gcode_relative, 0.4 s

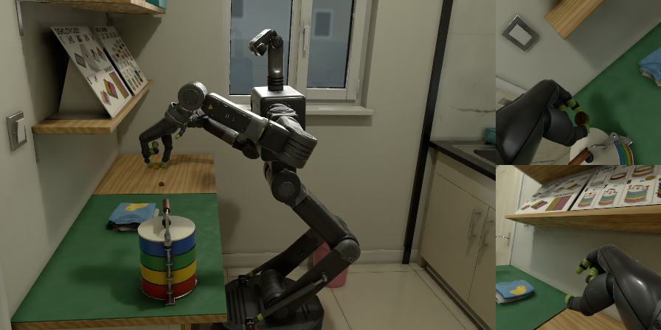R 427 -276 233, 32 77 -54, 67 22 71, 26, tips 15 18 124, 15 75 125, 7 43 74, -10 40 66, -22 39 59. L 426 499 334, 1 -1 -100, -99 12 -1, 10, tips 15 -28 125, 15 -62 125, 7 -45 63, -10 -43 56, -22 -42 51. Base. Camera 305 1635 700, -11 -94 -31, -99 11 3

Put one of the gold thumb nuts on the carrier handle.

T1 G91 G1 X-2.1 Y-14.9 Z3.0 A-6.4 B-7.2 C-4.4 S26.2
T2 G91 G1 X2.5 Y81.1 Z-4.8 A0.2 B0.2 C8.8 S0.0
